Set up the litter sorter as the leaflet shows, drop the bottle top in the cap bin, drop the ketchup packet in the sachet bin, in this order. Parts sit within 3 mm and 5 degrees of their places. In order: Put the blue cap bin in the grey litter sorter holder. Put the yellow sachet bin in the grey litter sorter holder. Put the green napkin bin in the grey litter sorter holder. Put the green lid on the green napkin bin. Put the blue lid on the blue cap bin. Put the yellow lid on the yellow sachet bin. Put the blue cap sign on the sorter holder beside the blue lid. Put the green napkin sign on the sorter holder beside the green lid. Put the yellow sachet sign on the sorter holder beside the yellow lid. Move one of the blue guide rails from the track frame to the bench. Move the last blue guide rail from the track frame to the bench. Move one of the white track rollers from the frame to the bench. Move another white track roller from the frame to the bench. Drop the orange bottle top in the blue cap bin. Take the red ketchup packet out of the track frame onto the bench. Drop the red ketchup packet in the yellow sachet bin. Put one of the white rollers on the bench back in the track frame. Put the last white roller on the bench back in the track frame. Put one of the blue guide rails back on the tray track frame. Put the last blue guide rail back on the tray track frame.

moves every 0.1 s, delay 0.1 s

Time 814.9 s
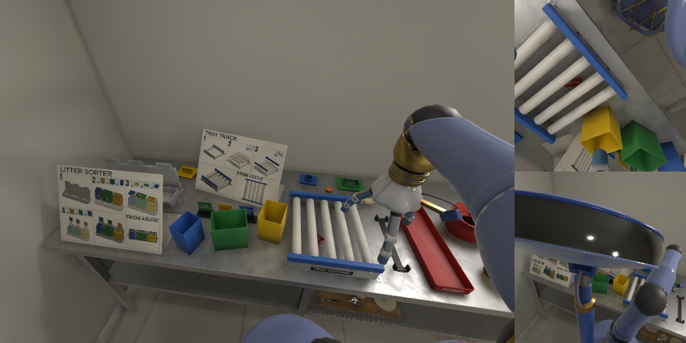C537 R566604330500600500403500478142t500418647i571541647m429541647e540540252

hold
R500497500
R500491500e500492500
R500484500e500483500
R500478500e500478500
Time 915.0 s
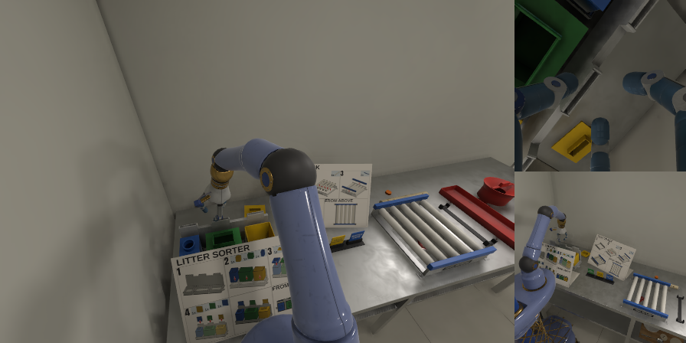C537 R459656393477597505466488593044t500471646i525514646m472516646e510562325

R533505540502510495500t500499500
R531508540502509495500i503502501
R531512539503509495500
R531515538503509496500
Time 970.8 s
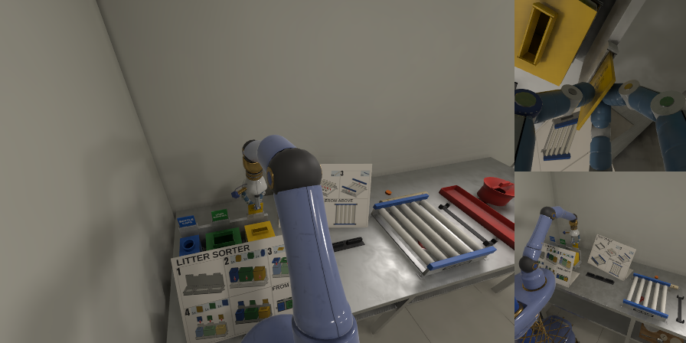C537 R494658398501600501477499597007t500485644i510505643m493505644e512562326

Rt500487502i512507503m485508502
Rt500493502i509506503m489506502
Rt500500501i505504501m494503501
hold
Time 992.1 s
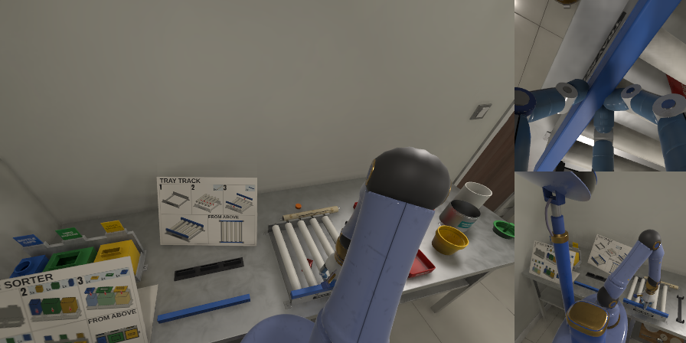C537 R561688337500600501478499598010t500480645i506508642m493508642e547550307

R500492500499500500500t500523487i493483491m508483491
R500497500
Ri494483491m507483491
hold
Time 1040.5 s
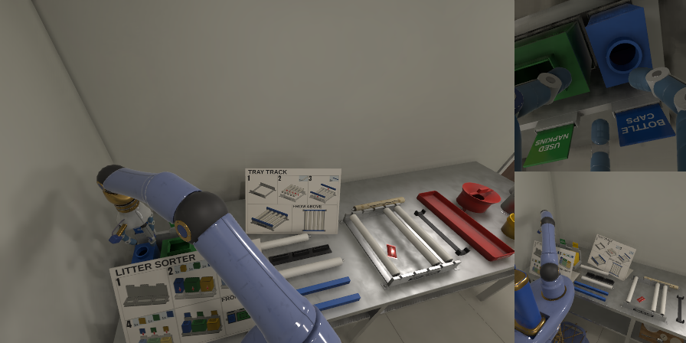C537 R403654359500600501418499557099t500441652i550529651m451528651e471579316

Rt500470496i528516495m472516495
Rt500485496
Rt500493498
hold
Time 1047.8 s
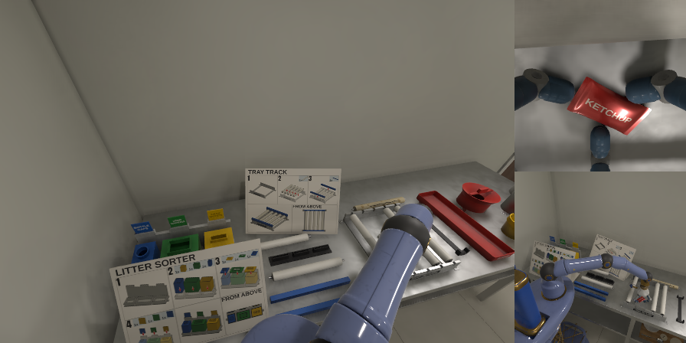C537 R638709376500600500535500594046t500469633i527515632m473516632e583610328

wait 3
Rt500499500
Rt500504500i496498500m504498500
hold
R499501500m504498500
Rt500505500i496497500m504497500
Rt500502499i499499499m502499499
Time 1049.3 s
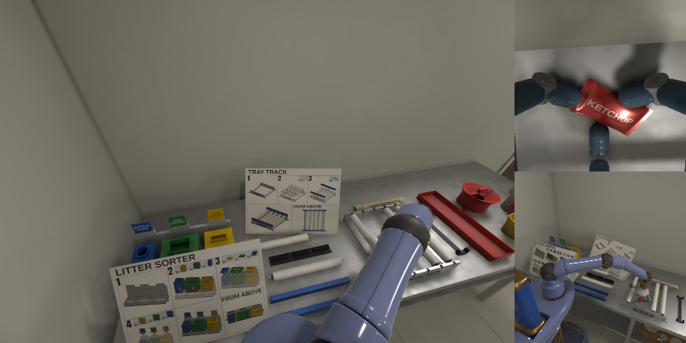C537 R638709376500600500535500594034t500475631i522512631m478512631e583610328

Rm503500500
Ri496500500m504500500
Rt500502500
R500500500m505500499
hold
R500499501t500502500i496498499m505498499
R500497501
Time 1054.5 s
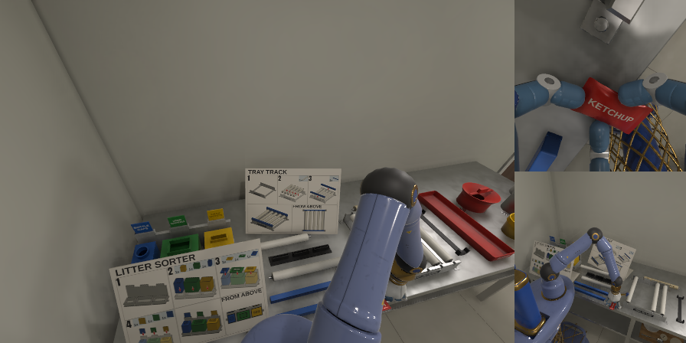C537 R603707332500600500522500402032t500477632i522512632m479511632e561575329

R499505500
R499504500
R500504500
R500504500
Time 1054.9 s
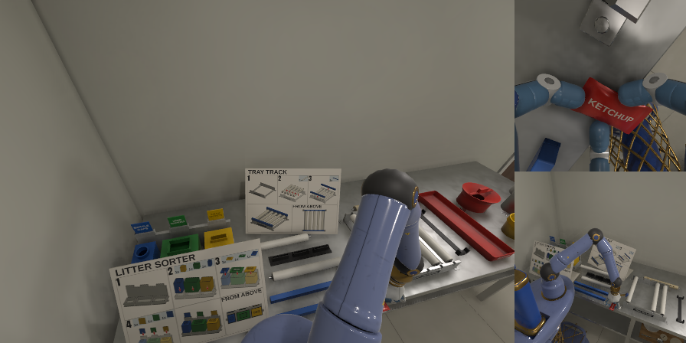C537 R603709332500600500522500402032t500477632i522512632m479511632e562576329

R500500500
hold
hold
hold
hold
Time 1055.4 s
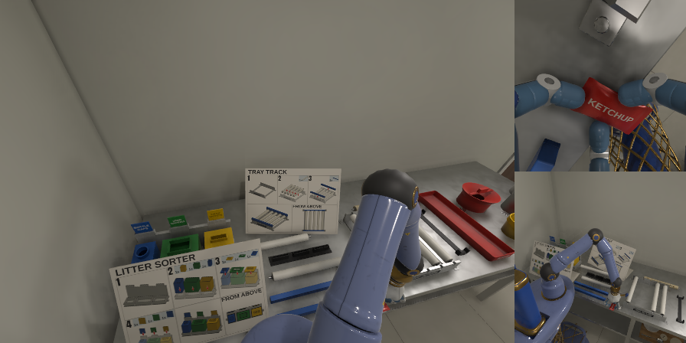C537 R603709332500600500522500402032t500477632i522512632m479511632e562576329

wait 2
Rt500499500i498500499m502500499
Rt500493501i503503501m496503501
Rt500490502i506505502m493505502
Rt500491502i507505502m492506502
Rt500495501
Rm498502500
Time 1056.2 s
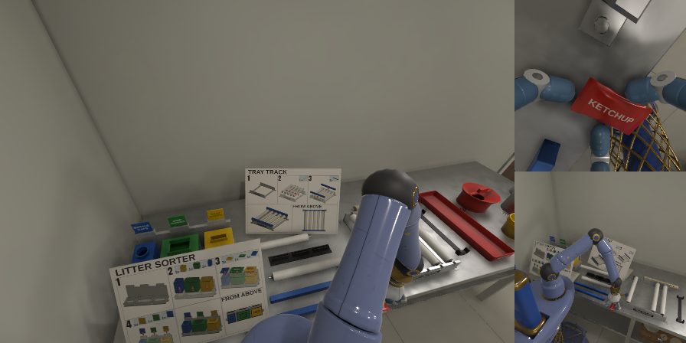C537 R603709332500600500522500402049t500468634i528516634m472516634e562576329

Ri501500500
Rt500498503i503502504m497502504
Rt500494507i506503508m494503508
Rt500493507i507504509m494503508
Rt500492506i508505509m493504508
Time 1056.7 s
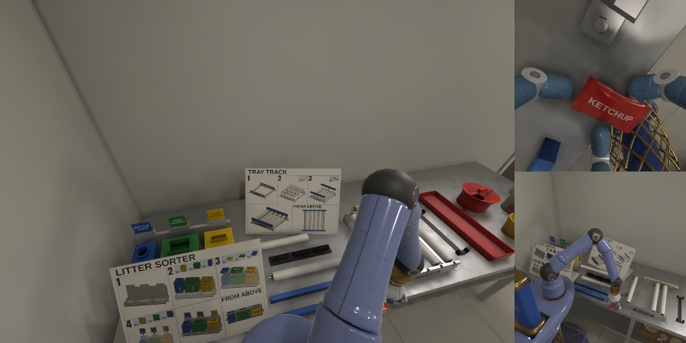C537 R604708333501600500522500402053t500465638i530517638m471517638e561575329

Rt500494502i509505507m492504506
Rt500494501i511506506m491505505
Rt500499498i512507505m489506505
Rt500503497i514507505m488506505
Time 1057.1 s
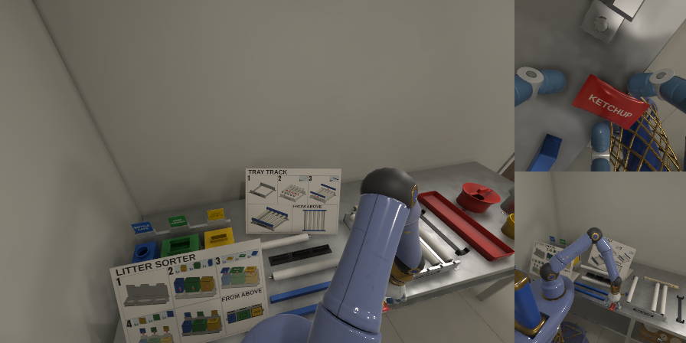C537 R604707333501600500522500402057t500459640i529517641m470518641e561575329

Rt500503499i515507504m487506504
Rt500501502i516508504m486507504
R500507499t500499503m485507504
R500505499i516508503
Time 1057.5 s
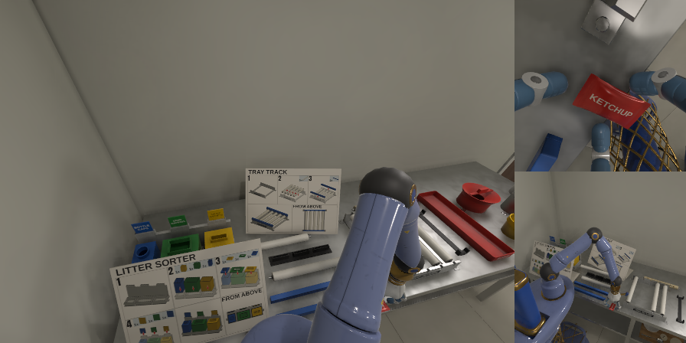C537 R604706333501600500522499402059t500462640i532519642m468519642e560575329

R500502499t500499501i515508503m485507503
R500498499i513507502
R500495499502500501500i508504501
R500493496506500502500i497499499m498501500
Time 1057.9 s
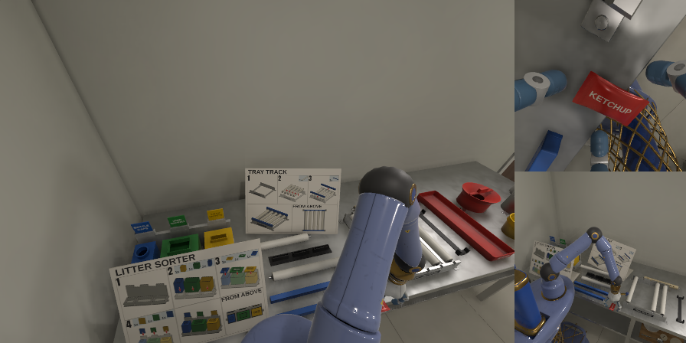C537 R603705332500600500522500402080t500461642i546526645m455525645e560574328

R501491492512500503500i490495498m508496498
R503490485519500505500i489494497m510495497
R505490478525500506500m509496498
R508491474528500507500i496498499
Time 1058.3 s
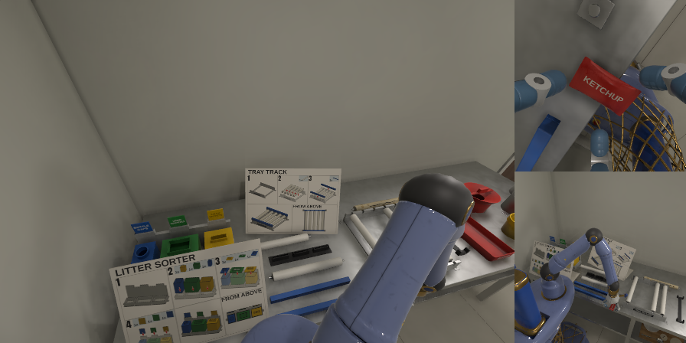C537 R604701327494597525521526406066t500461642i536521642m463521642e576566306

R509494472530500507500
R508499472531500507500
R508503473531500507500
R507508477530500507500
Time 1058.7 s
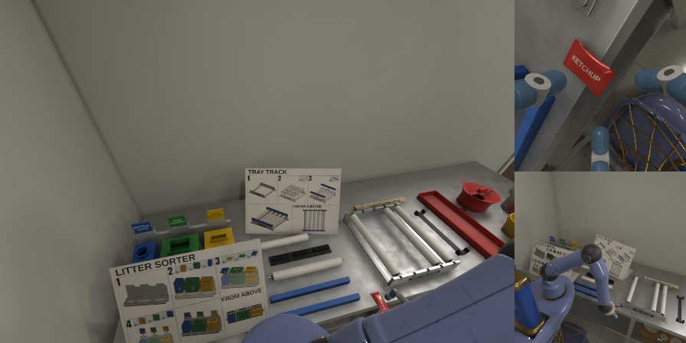C537 R608700315485572568516569430064t500461641i535520642m465520642e594574279

R504511483529500507500
R502513491526500506500
R500514497522500505500
R498512501517500504500
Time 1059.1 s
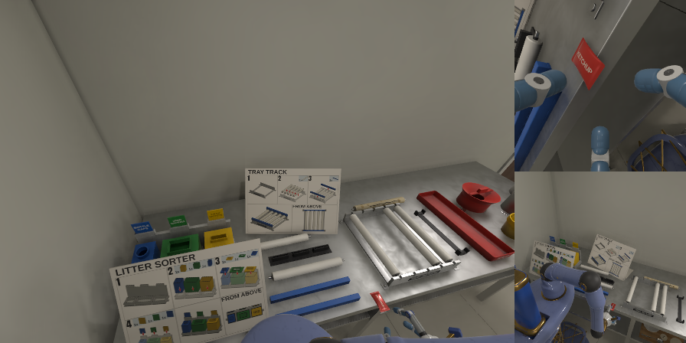C537 R608704312480545587510589456064t500461641i535520642m465520642e606596263

R498509503512500503500
R499505502506501501500
R500502501502501500500
hold
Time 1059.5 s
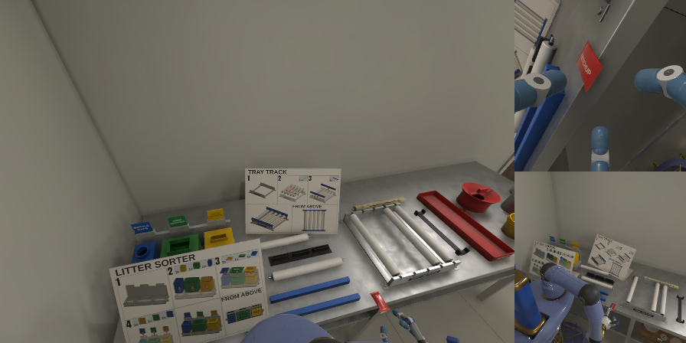C537 R608706313479535591508594466064t500461641i535520642m465520642e608604259

hold
Rt500499501
Rt500492504i506503503m494503503
Rt500478507i517510506m483510506
Rt500467505i527516505m473516505
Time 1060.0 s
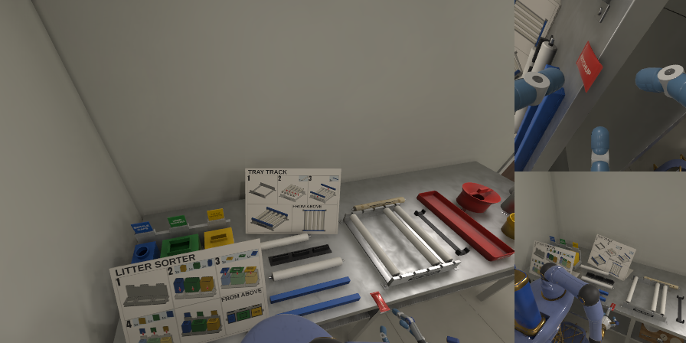C537 R608706313479535591508594466079t500452646i540524645m459524646e608604259

Rt500466501i526515502m474515502
Rt500479499i520511499m479512499
Ri512507498m488507498
Rt500497499
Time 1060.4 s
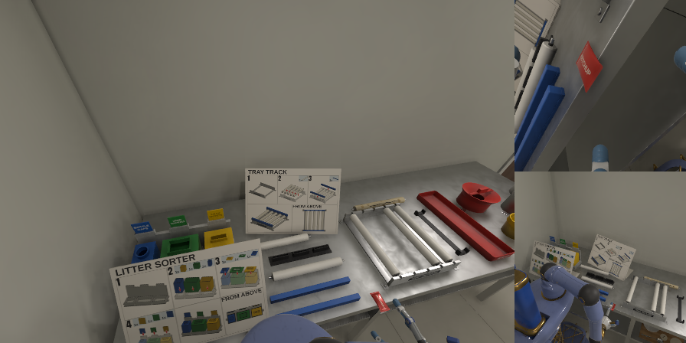C537 R608706313479535591508594466142t500419647i568540647m430540647e608604259

hold
Rt500506500i497498500m503498500
Rt500514500i492495500m508495500
Rt500512500i490494500m510494500
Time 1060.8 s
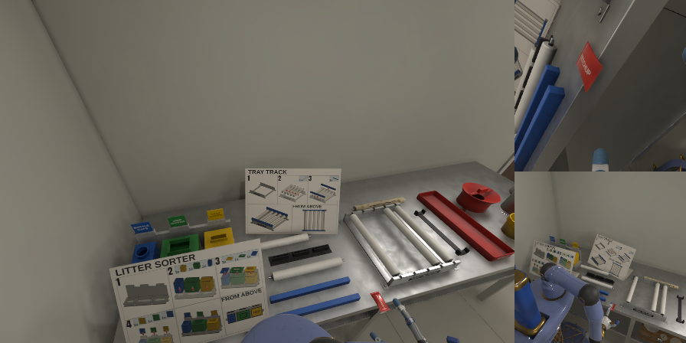C537 R608706313479535591508594466137t500425647i567539647m433539647e608604259

Rt500509499i491494499m509495499
Rt500505499i491495499m509495499
Rt500504500i490494500m509495500
Rt500504500i489494500m510494500
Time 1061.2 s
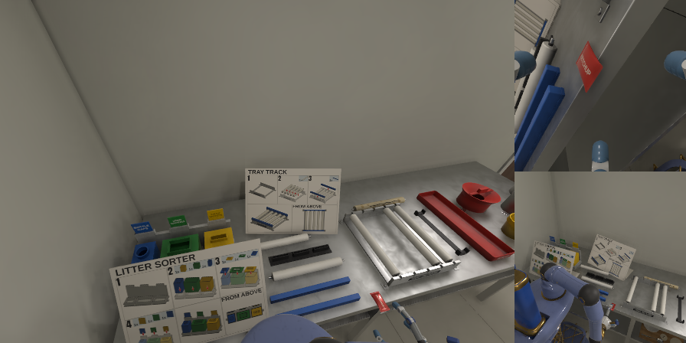C537 R608706313479535591508594466112t500435647i555532646m445532647e608604259

Rt500506500i489494500m511494500
Rt500508500i489494500m510494500
Rt500508500i489494500m510494500
Rt500508500i490494500m510494500
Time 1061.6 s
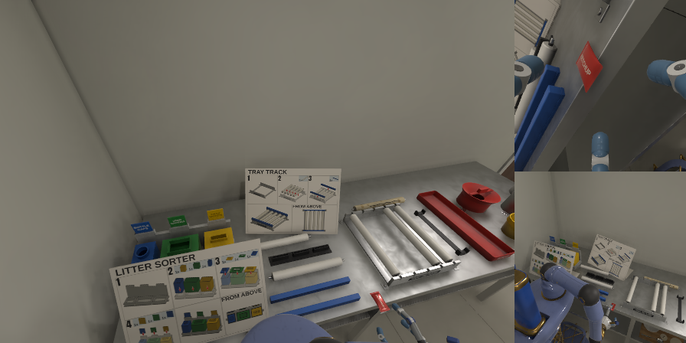C537 R608706313479535591508594466088t500443647i542524646m456525647e608604259

Rt500508500i490494500m510494500
Rt500509500i490494500m510494500
Rt500509500i490494500m511494500
Rt500512500i490494500m511494500
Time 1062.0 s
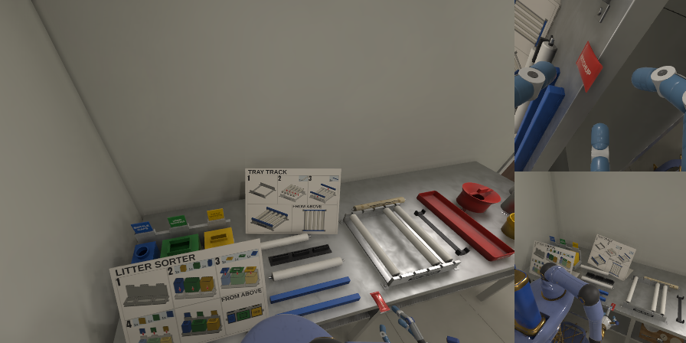C537 R608706313479535591508594466063t500453647i530518647m468518647e608604259

Rt500512500i496498500m509495500
Rt500512500i496498500m505497500
Rt500512500i497498500m503498500
Rt500502499i496498499m503498499
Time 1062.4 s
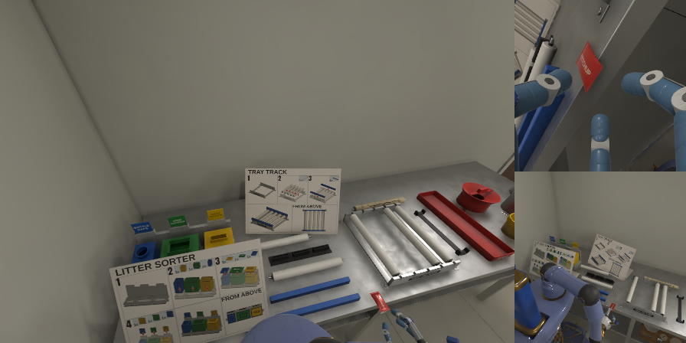C537 R608706313479535591508594466042t500468647i524514647m476514647e608604259

Rt500506498i489494496m510494496
Rt500504500i499499500m501500500
Rt500506500i496498499m504498499
Rt500509497i492495496m509495496
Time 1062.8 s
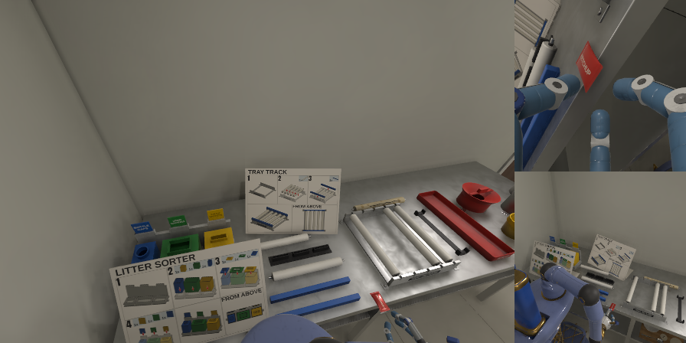C537 R608706313479535591508594466031t500474646i519511645m481511645e608604259

Rt500499500i503501501m497501501
R499500502t500498501i505503502m494503502
R498501508
R496503514
